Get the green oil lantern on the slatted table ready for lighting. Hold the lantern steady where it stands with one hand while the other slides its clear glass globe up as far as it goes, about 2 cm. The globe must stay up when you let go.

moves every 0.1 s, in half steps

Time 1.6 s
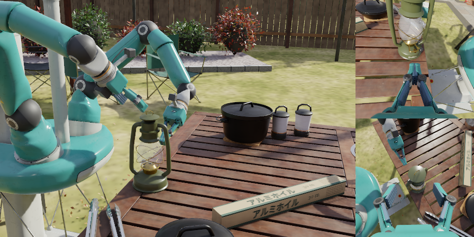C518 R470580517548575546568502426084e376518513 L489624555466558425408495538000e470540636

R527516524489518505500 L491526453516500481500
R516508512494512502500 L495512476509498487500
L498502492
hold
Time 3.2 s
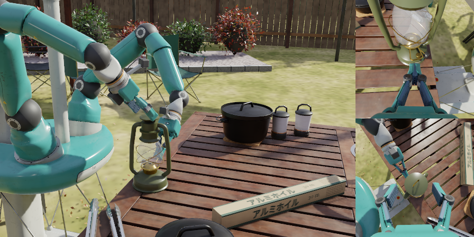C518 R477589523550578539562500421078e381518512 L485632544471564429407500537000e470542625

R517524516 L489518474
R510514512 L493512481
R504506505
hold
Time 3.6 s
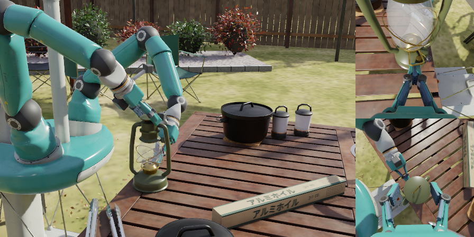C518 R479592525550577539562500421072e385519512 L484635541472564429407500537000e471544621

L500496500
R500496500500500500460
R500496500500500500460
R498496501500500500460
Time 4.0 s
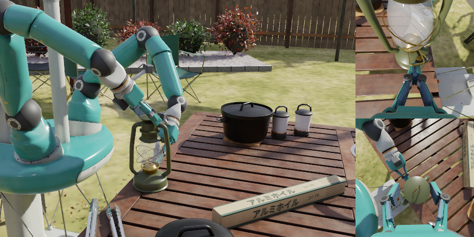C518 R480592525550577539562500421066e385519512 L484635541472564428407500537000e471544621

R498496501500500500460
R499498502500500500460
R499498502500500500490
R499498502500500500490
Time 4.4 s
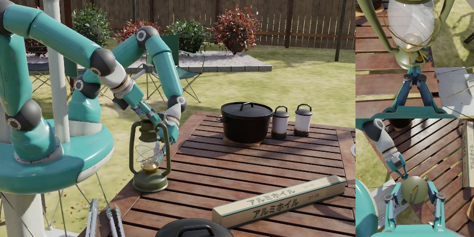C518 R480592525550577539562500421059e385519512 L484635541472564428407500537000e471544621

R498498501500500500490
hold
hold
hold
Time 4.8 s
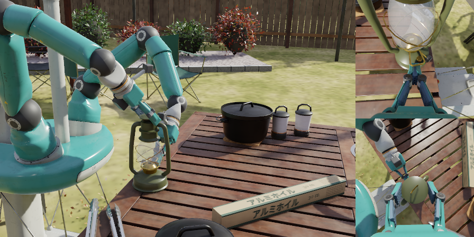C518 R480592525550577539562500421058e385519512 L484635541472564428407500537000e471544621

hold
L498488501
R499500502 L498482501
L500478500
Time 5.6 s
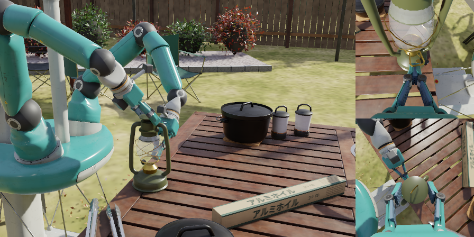C518 R479592525550577539561500421059e385519512 L484629541472564429407500537000e469541623

L500484500
L499486498
hold
hold
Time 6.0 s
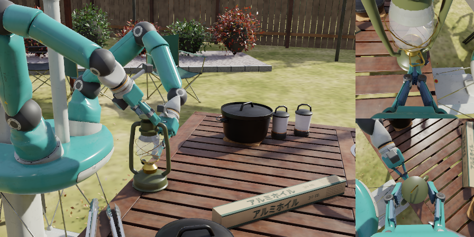C518 R479592524550577539561500421059e384519512 L484628541472564429407500537000e468540623

hold
R499502504498500501525 L501492502
L502494508
L507492517
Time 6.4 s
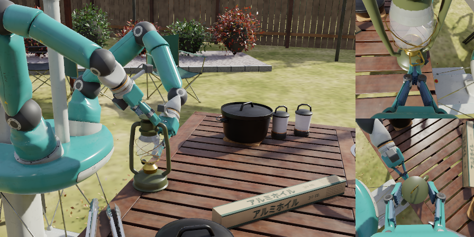C518 R479592525550578539562500421063e384519512 L484628542472564429407500537000e469540623

R501498502500500500500 L509490526
L512480534
R499494498 L513468540500500500525
R495488495 L517460545
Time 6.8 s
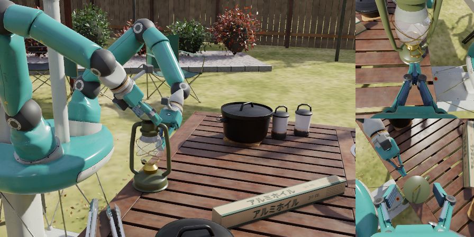C518 R479592525550578539562500421084e385519512 L487624548472564428407500537000e467538629

R487478491500500500507 L517460547500502500540
R474458482 L517460545500502500540
R464442475500500500512 L514462542502500499540
R458430468 L512464536502500499540
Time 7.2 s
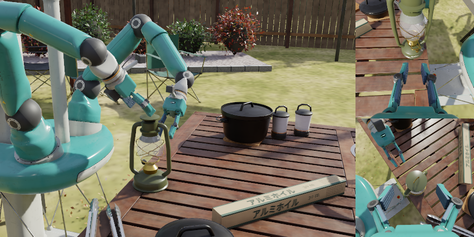C518 R474583520550577539561500421096e378518513 L491616559472564429407500537038e464534637

R457430466 L510470528500500500529
R463438471 L510476522
R469450479 L507480517
R482470488
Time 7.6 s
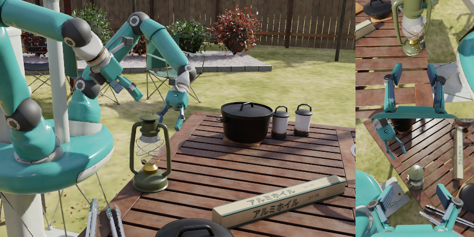C518 R467572515550577539561500421096e370518516 L493612563472564429407500537060e462533640

L501494502
hold
hold
R498496501
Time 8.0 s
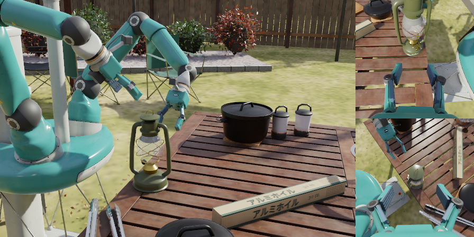C518 R466571515550578539562500421096e370518516 L493611564472564429407500537060e462533640

hold
hold
hold
hold
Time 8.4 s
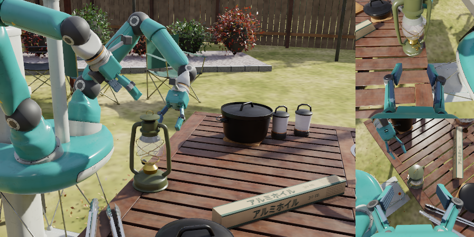C518 R466571515550578539562500421096e370518516 L493611564472564429407500537060e462533640

hold
hold
hold
hold
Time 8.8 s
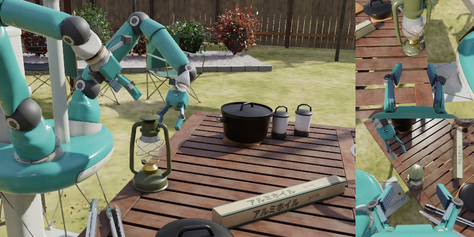C518 R466571515550578539562500421096e370518516 L493611564472564429407500537060e462533640

hold
hold
hold
hold
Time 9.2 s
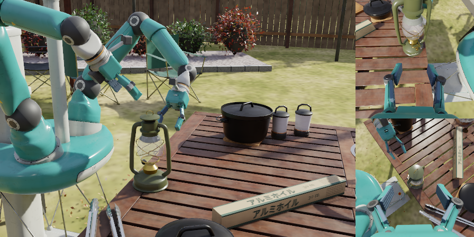C518 R466571515550578539562500421096e370518516 L493611564472564429407500537060e462533640

done
